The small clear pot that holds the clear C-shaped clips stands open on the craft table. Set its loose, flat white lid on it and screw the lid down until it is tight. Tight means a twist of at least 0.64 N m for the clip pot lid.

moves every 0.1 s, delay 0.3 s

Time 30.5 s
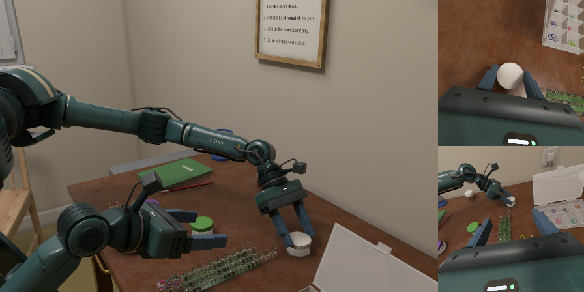C521 R493591391577534553557499418085e398614327 L543624425536574444416500446054e455575488

hold
L497490502500500500509
L491475506
L479462509500500500518
L462456509
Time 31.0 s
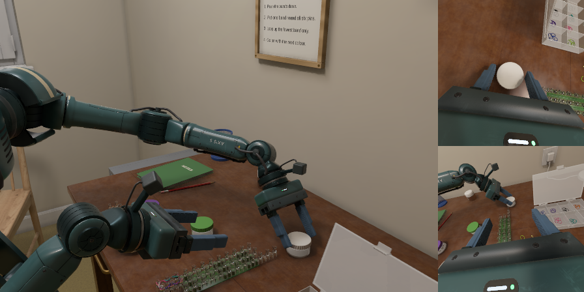C521 R493591391577534553557499418085e398614327 L543625425536574443415500447063e455575487

L455461508
L458473505e482483534
L470486501500500501500
L486495500
hold
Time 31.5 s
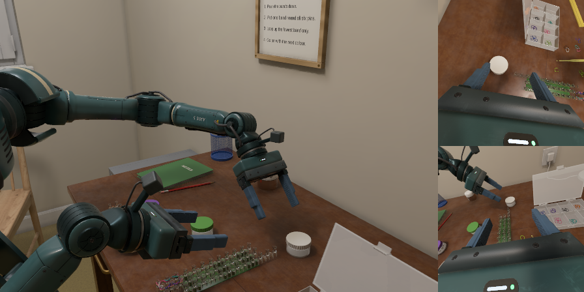C521 R493591391577534553557499418085e398614327 L528606429536574444416501446085e448567506

hold
hold
hold
hold
hold
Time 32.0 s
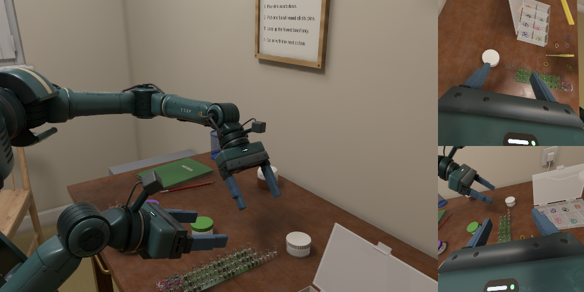C521 R493591391577534553557499418085e398614327 L521602430536574444416500446085e445564511

hold
hold
hold
hold
hold
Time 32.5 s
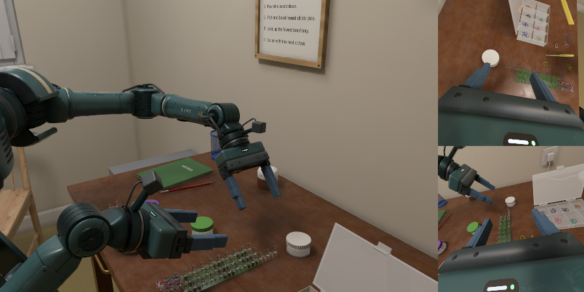C521 R493591391577534553557499418085e398614327 L521602430536574444416500446085e445564511

hold
hold
hold
hold
hold
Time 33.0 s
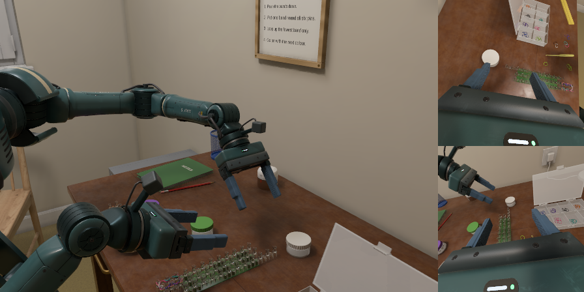C521 R493591391577534553557499418085e398614327 L521602430536574444416500446085e445564511

done
